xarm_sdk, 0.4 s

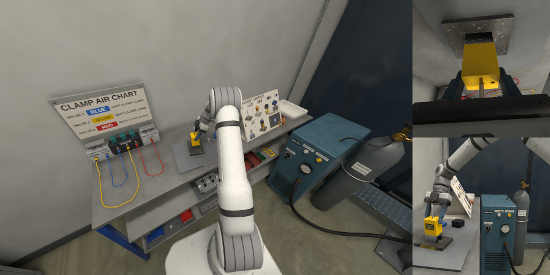R 676 -87 120, 8 48 -87, -99 15 -1, 56. Camera 1 117 727, 69 -29 -66, -39 -92 0
arm.set_servo_cartesian([675.9, -86.8, 120.1, -179.7, 29.1, -98.4])
arm.set_gripper_position(431)

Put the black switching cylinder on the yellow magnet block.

arm.set_servo_cartesian([674.8, -87.3, 118.8, -179.8, 29.1, -98.4])
arm.set_gripper_position(540)
